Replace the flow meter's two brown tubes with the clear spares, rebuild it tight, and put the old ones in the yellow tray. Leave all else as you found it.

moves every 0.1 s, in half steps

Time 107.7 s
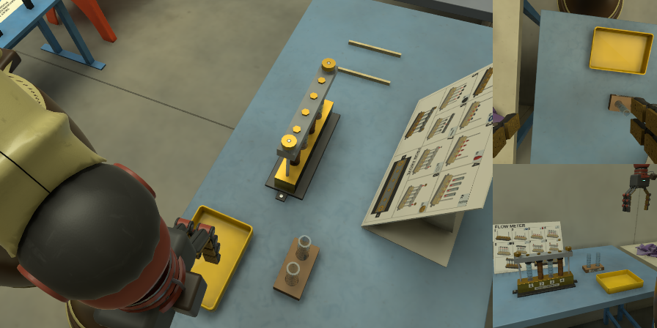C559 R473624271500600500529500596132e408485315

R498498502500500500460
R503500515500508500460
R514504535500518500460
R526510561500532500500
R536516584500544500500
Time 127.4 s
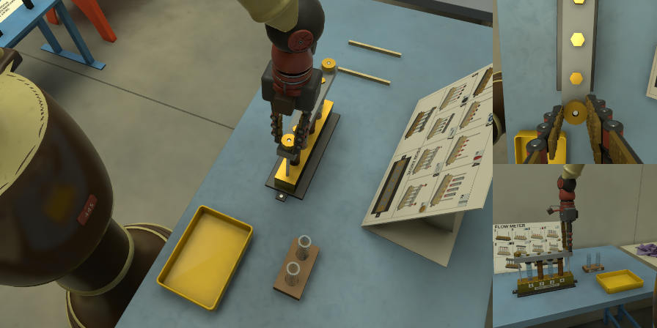C559 R512659359499600500596500472029e444509351

R498496500500384500500
R498496500500384500500
R498496500500384500500
R498496500500382500500
R498496502500382500500
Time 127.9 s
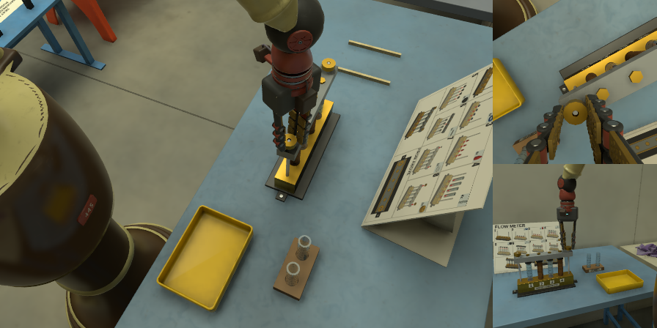C559 R512659359500600500580500560029e444509351

R498496502500384500500
R498496502500384500500
R496496501500384500500
R496496501500384500500
R496496501500384500500
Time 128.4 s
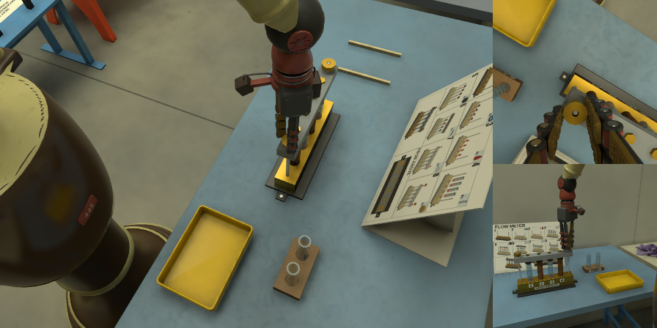C559 R512659359500600500478500598029e444509351

R496496501500382500500
R496496501500382500500
R496496501500384500500
R496496501500384500500
R496496501500384500500
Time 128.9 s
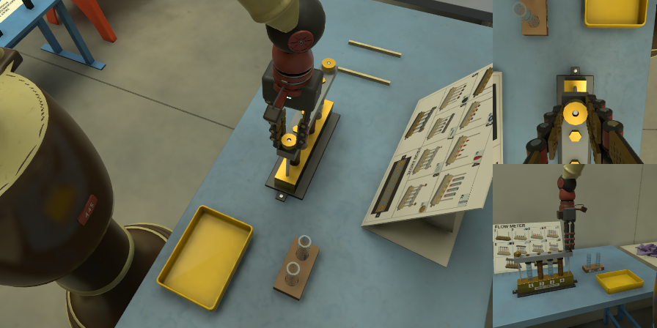C559 R512659359500600500405500530029e444509351

R494496501500384498500
R494496499500384498500
R494496499500382500500
R496496499498382500500
R496496499500384500500
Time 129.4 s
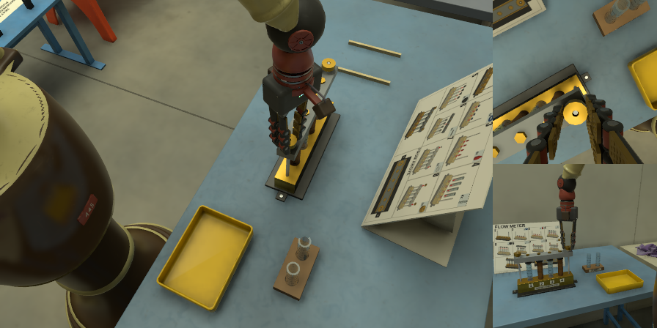C559 R512659359500600500420500441029e444509351

R496496499500384500500
R496496499500390500515
R496496499500430500513
R496496499500472500500
hold
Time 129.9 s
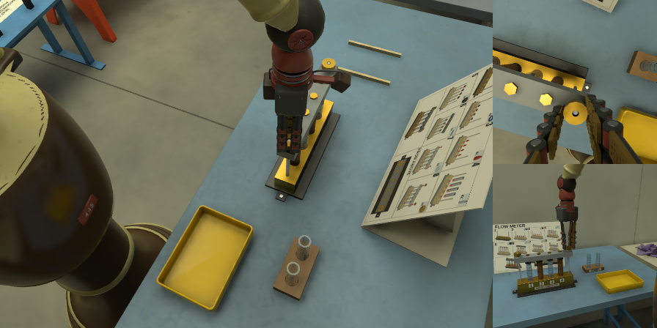C559 R512659359500600500490500401029e444509351

hold
hold
hold
hold
R498496498500508500500
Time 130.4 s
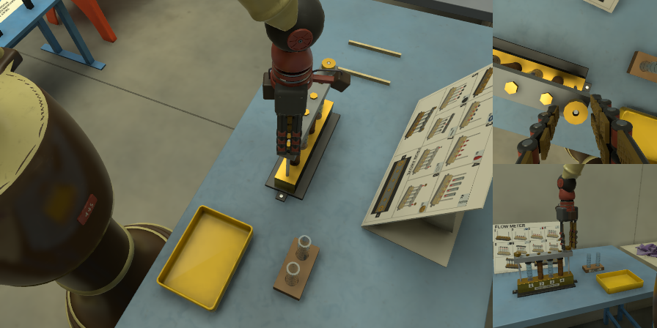C559 R512659360500600500490500401042e444509351

R498496498500546498500
R496496497500588498500
R496496499500612500500
R496496499502616500500
R498496500502618500500
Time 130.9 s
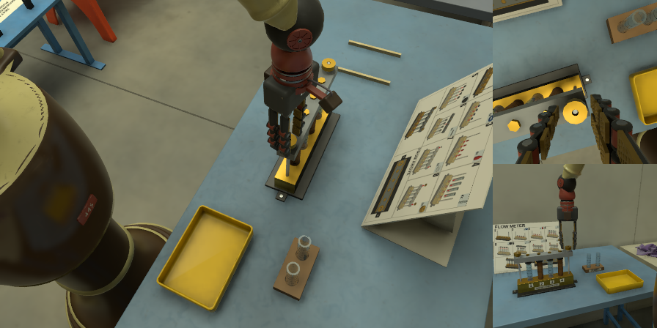C559 R512659360500600500426500432042e444509351

R496496497500618500500
R498496498500616500500
R496496499500616500500
R496496497500616500500
R496496497500616500500
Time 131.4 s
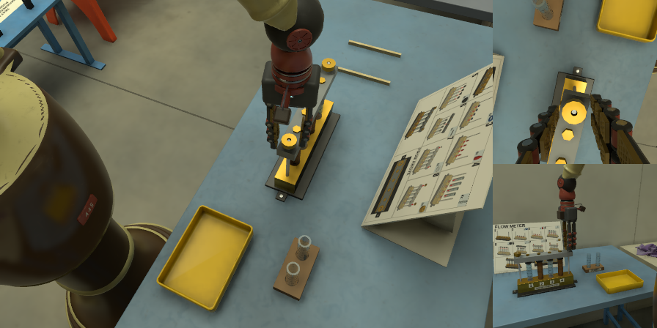C559 R512659359500600500405500530042e444509351

R498498498500616500500
R498498500502618500500
R498496500502618500500
R496496497500616500500
R496496497500616500500
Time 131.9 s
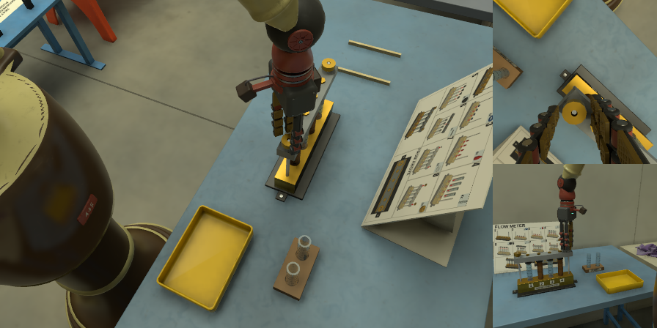C559 R512659359500600500478500598042e444509351

R496496499500616500500
R498496500500616498500
R498496500500616500500
R496496499502616500500
R496496497502618500500
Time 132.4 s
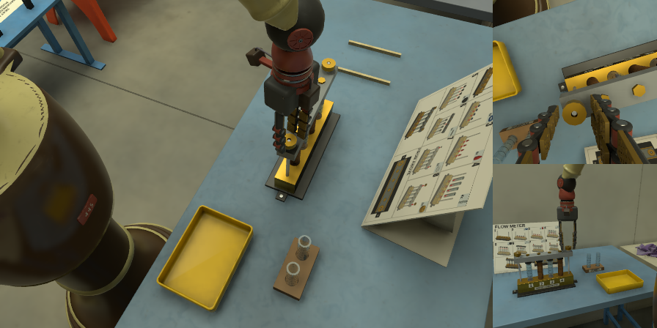C559 R512659360500600500573500569042e444509351

R496496497500618500500
R496496497500616500500
R498496500500616500500
R498498500500616500500
R498498500500616498500
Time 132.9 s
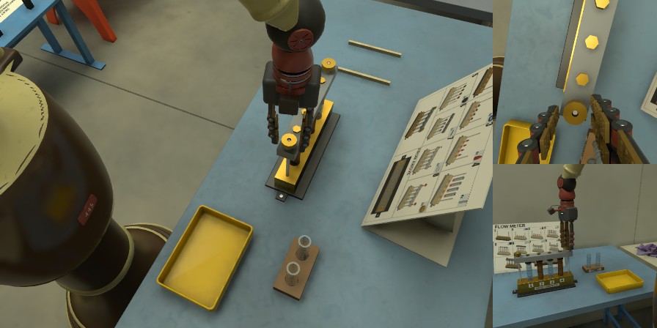C559 R512659359499600500596501471042e444509351

R496496499500616498481
R496494499500616500500
R496496497502610500500
R498498498500570500500
R498498498500528500500
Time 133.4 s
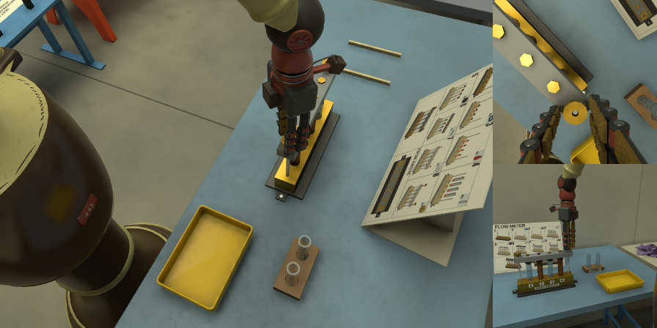C559 R512659359500600500535500406035e444509351

R498496500
hold
hold
R496496499500500498492
hold
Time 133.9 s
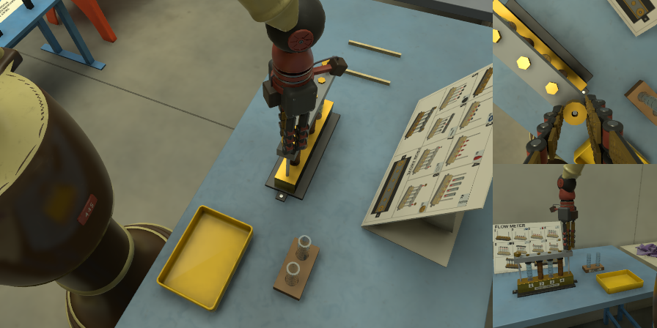C559 R512659359500600500533500406029e444509351

hold
R496496499500454500500
R496496499500406500504
R496496499500384500500
R496496499500384500500
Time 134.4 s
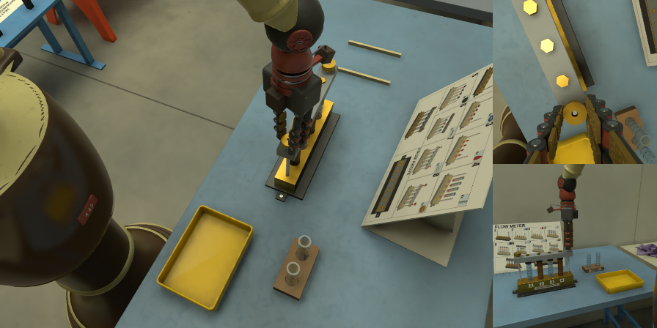C559 R512659359500600500576500435029e444509351

R496496499500384500500
R496496499498382500500
R496496499498382500500
R496496499500384500500
R496496499500384500500
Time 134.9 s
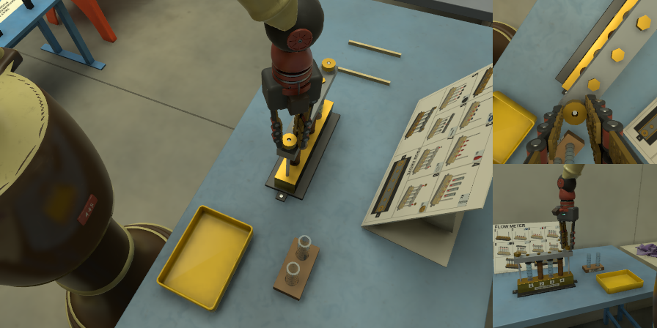C559 R512659359500600500595500533029e444509351

R496496499500382500500
R496496499500382500500
R496496499500384500500
R496496499500384500500
R496496499500384500500
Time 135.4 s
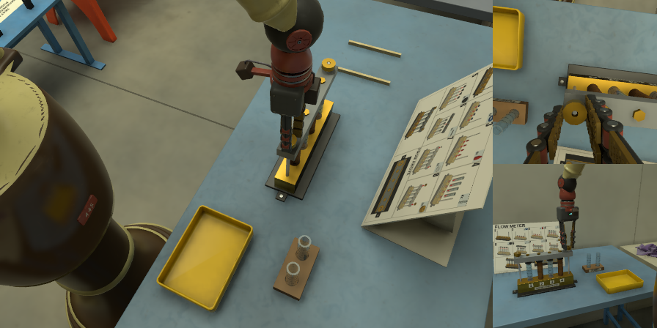C559 R512659359500600500519500598029e444509351

R496496499498382500500
R496496499498382500500
R496496499498384500500
R498496500498384500500
R496496499498384500500
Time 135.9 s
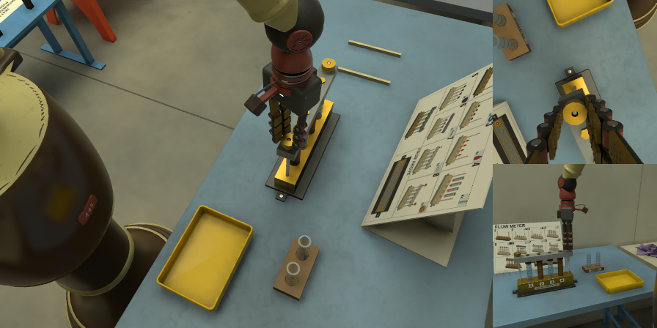C559 R512659359500600500425500566029e444509351

R496496499498382500500
R496496499500382500500
R496496499500382500500
R496496499500384498500
R496496499500384498500
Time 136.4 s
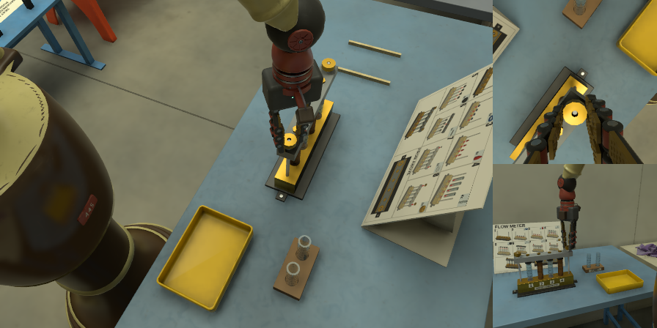C559 R512659359500600500405500468029e444509351

R496494501500384500500
R496494501500382500500
R496494499500382498500
R496494499500390498515
R496496499500430500513
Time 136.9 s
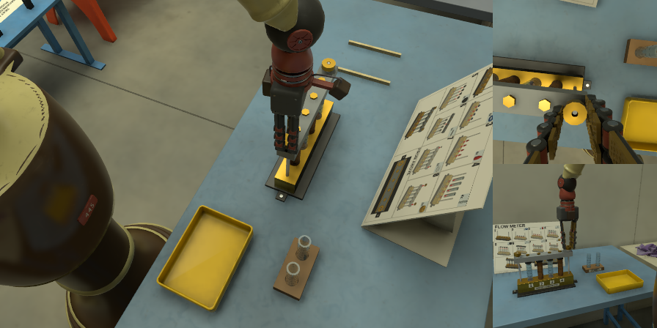C559 R512659359500600500478500402029e444509351

R496496499500472500500
hold
hold
hold
hold
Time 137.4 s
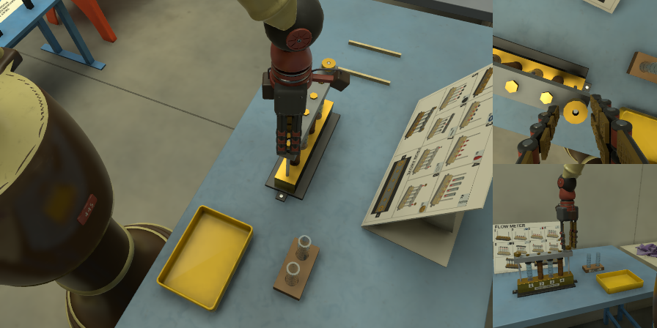C559 R512659359500600500491500400042e444509351

R498496498
R498496498500508500500
R498496500500546500500
R496496499500588500500
R496496499500612500500
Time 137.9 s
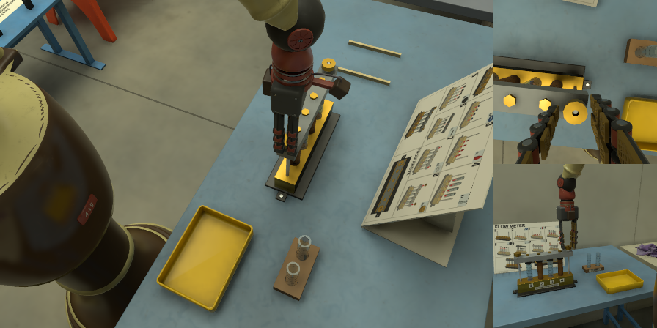C559 R512659359500600500460500408042e444509351

R496496497500618498500
R498496498500618498500
R498496500502616500500
R498496500502616500500
R496496497500616500500
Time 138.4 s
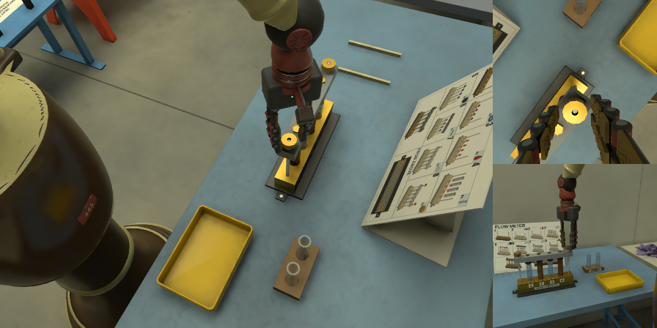C559 R512658360500600500403500478042e444509351

R496496497500616500500
R496496499500616500500
R498498500500618500500
R498498500502618500500
R498496498502616500500
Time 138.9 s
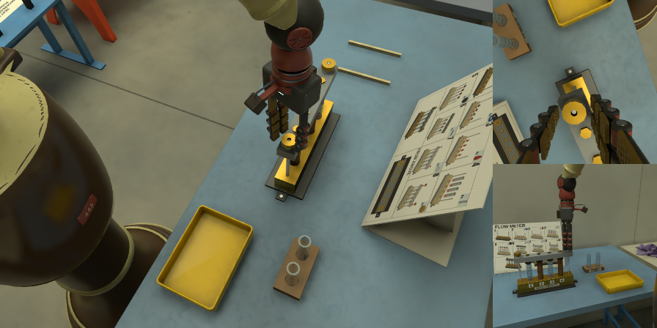C559 R512659360500600500440500580042e444509351

R496496497500616500500
R496496497500616500500
R496496499500616500500
R496496499500616500500
R498496500500616500500
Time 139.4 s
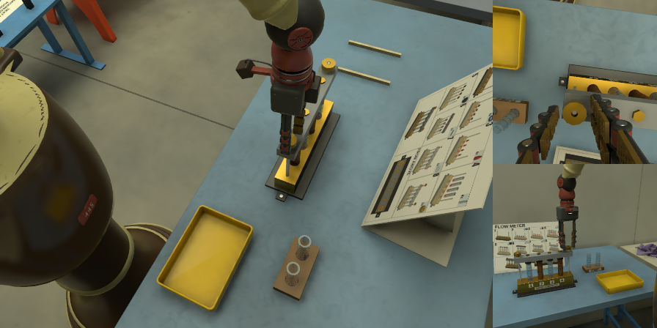C559 R512658359500600499538501592042e444509351

R498496498502618498500
R498496498502618498500
R496496497500616500500
R496496499500616500500
R496496499500616500500
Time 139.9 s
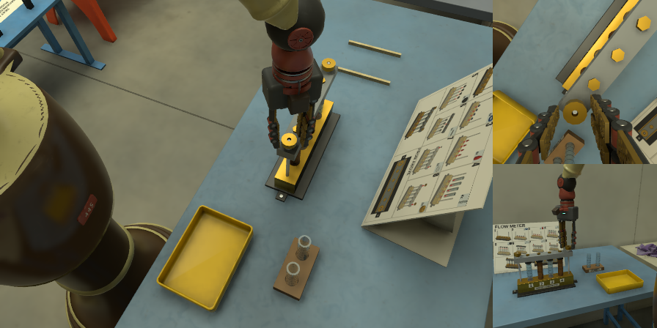C559 R512658359500600500597500523042e444509351

R496498499502616500500
R496496499502616500500
R498496498500616498481
R498496498500616500500
R496498499500610500500
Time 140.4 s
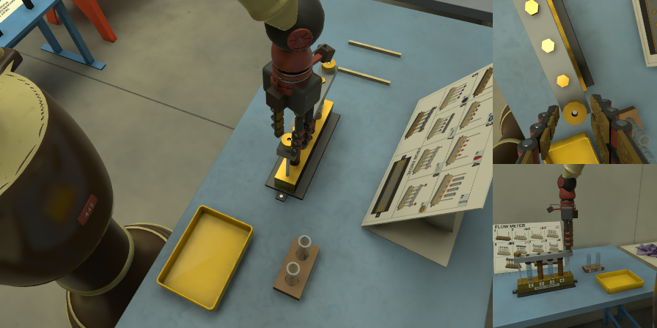C559 R512658359500600500562500421042e444509351

R496496499500572500500
hold
hold
hold
hold
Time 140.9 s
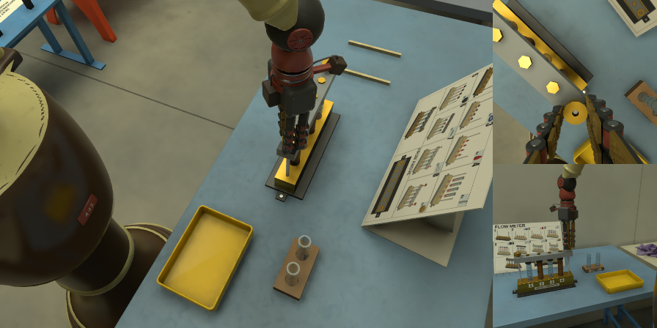C559 R512659359500600500534500406030e444509351

R498496500500500500492
hold
hold
R498496500500456498500
R498496500500412498500
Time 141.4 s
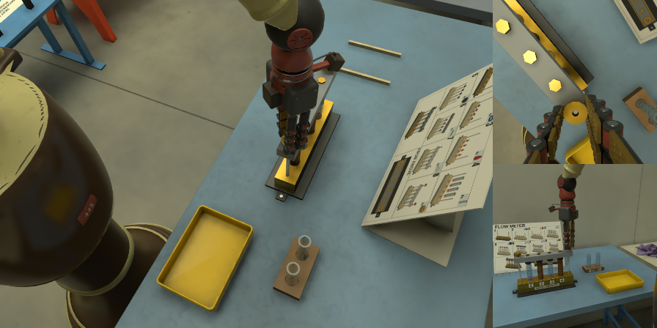C559 R512659359500600500543500410029e444509351

R498496500500392500500
R498496500500390500500
R498496500500390500500
R498496500500390498500
R498496500500390498500
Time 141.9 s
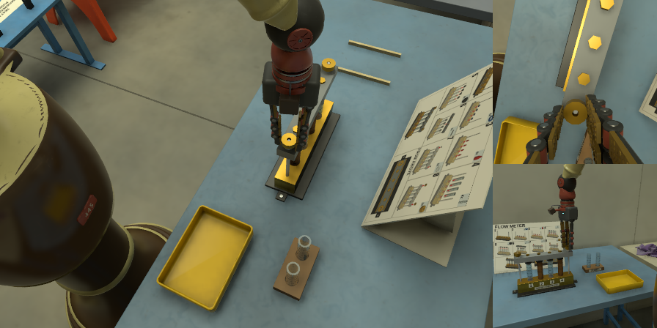C559 R512658359500600500600500495029e444509351

R498496500500390500500
R498496500500390500500
R498496502500390500500
R498496502500390500500
R498496500500390500500
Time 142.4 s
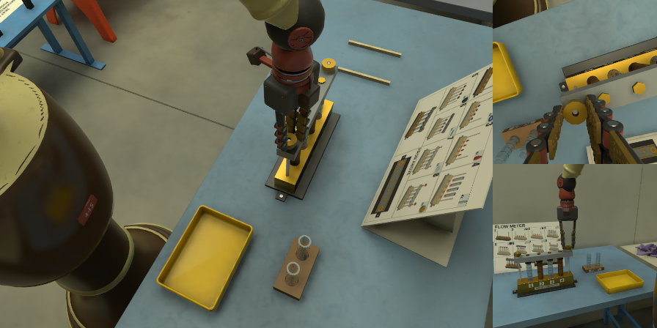C559 R512658359500600499567501574029e444509351

R496496499502390500500
R496496499500390500500
R496496501500390500500
R496496501500390500500
R496494501502388500500
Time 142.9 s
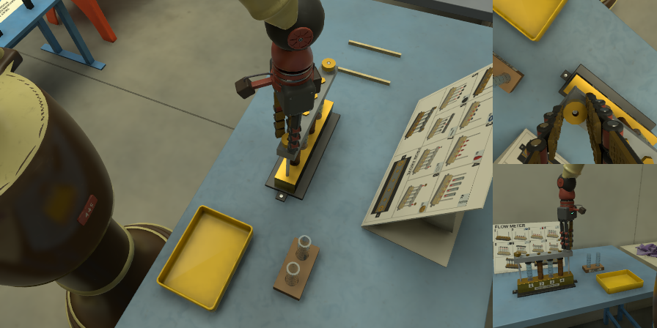C559 R512658359500600499466501594029e444509351

R496494499502390500500
R496494499500390500500
R496494499500390500500
R496492499500390500500
R496492499500398500500
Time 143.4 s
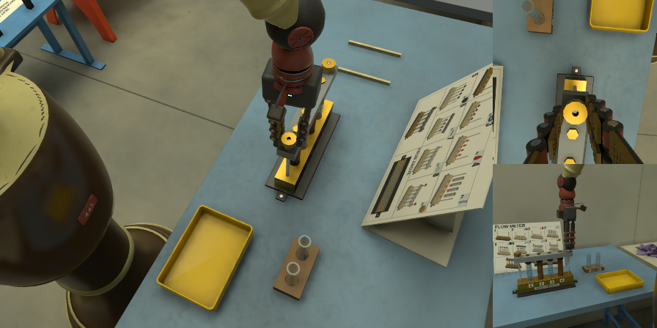C559 R512658359500600500403500524029e443508351

R496494499500434500500
R496496499500474500500
hold
hold
R496484499
R497472504500504500500
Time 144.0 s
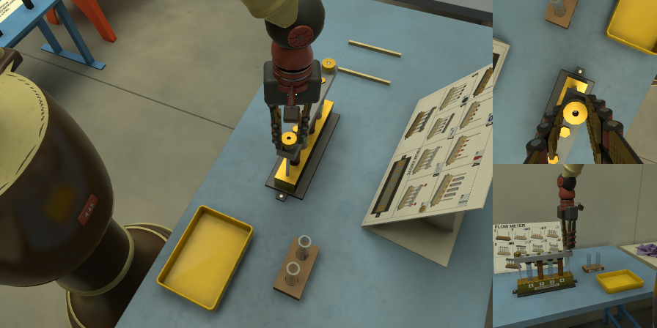C559 R512658359500600500400500504029e443508351

R508466524500524500500
R522474551502546500500
R533490569500558500500
R534508569500556500500
R522526547500534498500
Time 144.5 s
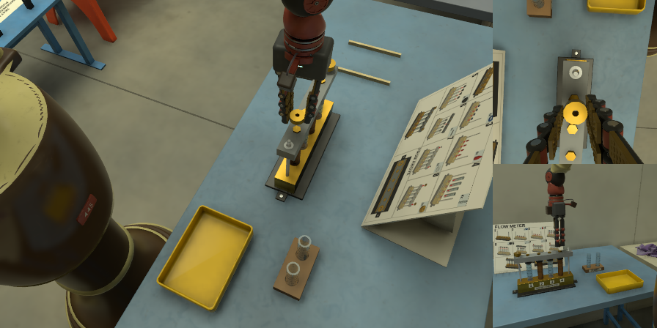C559 R518654372499600499408500540029e445510358

R509534518502512498517
R496528499502502498500
R497512495
hold
hold
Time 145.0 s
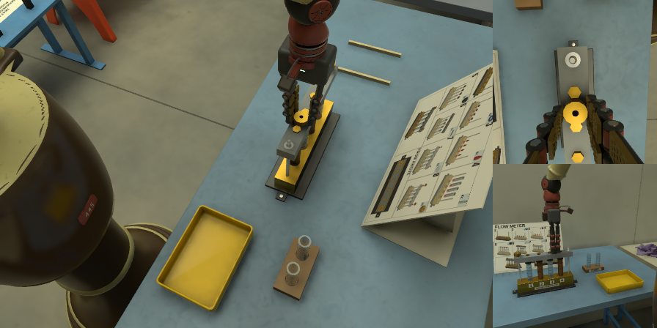C559 R520660374500600500411500545032e448514359

hold
R498498500
hold
hold
hold
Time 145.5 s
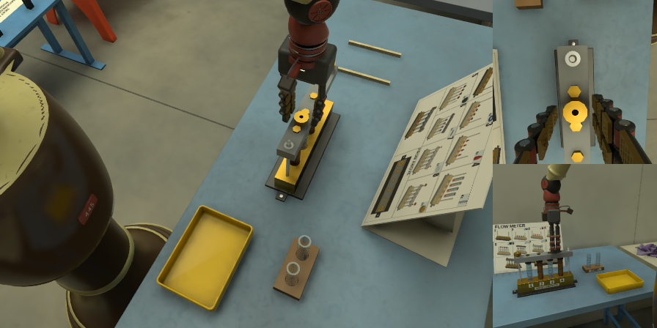C559 R520660375500600500411500545046e448514359

R496476497
R496458499500508500500
R501450506500546500500
R503460515500586500500
R513476531500608500500
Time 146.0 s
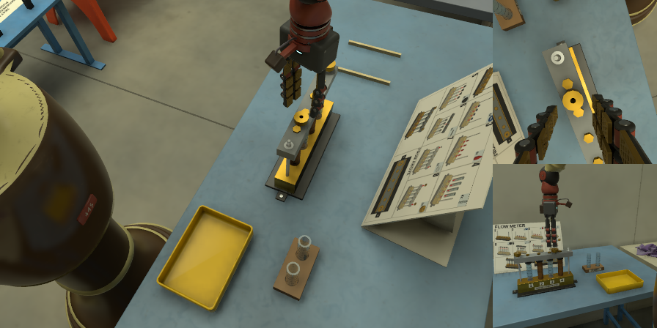C559 R521652377500600500436500577046e445510360

R519488542502612500500
R522496551502614500500
R523496551502614500500
R522496551500614500500
R520496548500614500500
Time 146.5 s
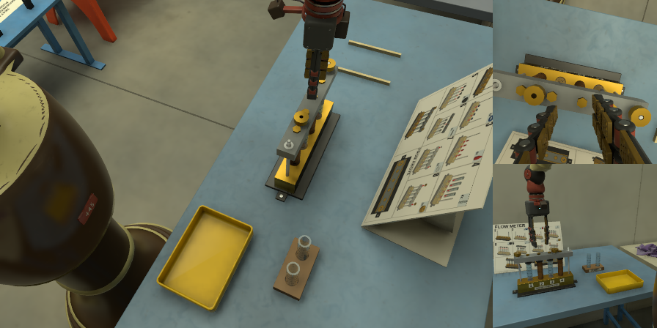C559 R527651390499600499531501595046e448514366

R520496548502614498500
R522498551502614498500
R523496551502614498500
R522496551502614500500
R522496551502614500500
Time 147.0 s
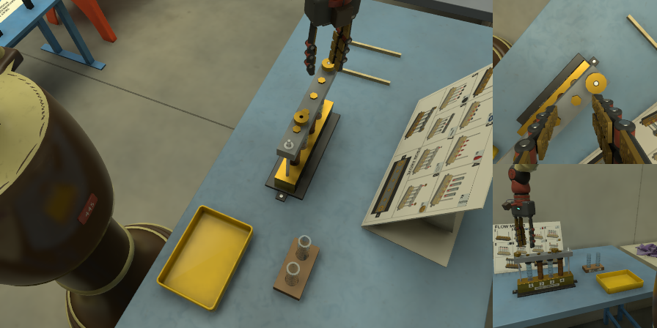C559 R534652403499600500597501523046e452520373

R522498549500612498500
R519496544500600498500
R514496537500584498500
R509494520502550498500
R499498506
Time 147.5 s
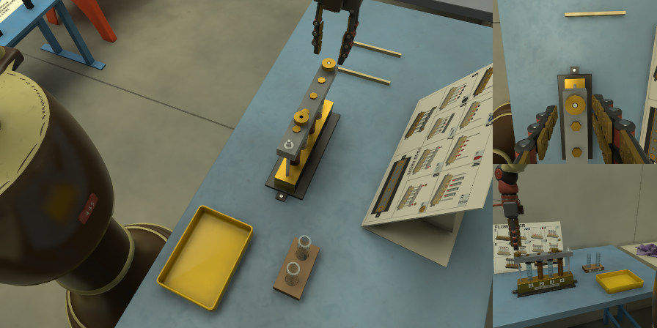C559 R539652412500600500590500456046e455526378

hold
R496496497500500500500
hold
hold
R496496499
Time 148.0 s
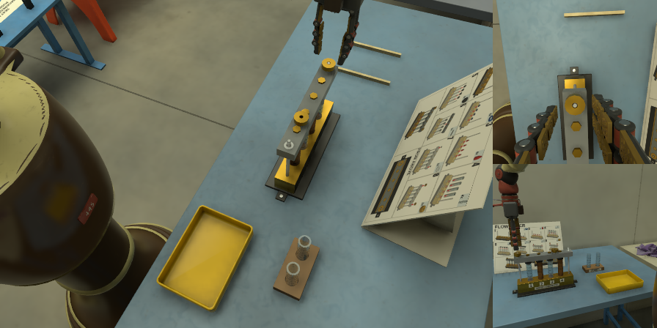C559 R539652412500600500589500455046e455526378

hold
hold
R494496499
hold
hold
hold
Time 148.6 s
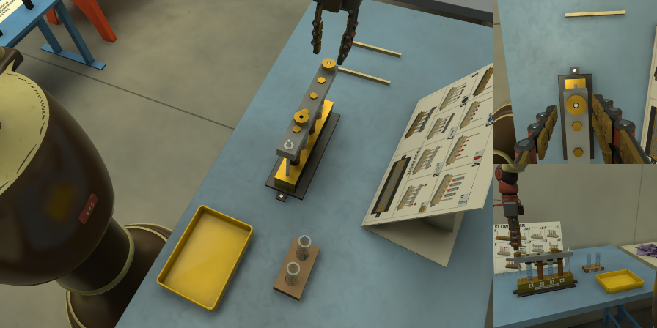C559 R538652412500600500589500455046e455526378

R498508498500522500500
R496520497500544500500
R496530497500554500500
R496528497500554498477
R496522497500546498500
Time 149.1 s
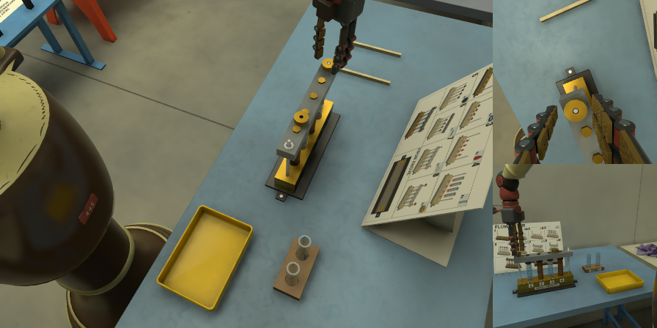C559 R538658412500600500569500428046e456529379

R496514497500534498500
hold
R496498499500506500500
hold
hold
